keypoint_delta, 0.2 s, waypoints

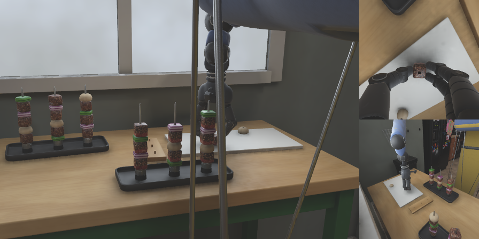R 116 369 1180, 0 100 0, -90 0 43, 27, tips 0 -24 176, 15 25 178, -15 25 178. Camera 414, 0 26 97, 100 -2 0

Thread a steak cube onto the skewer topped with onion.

R497475495486501506512501492t500507498i500496498m500493498
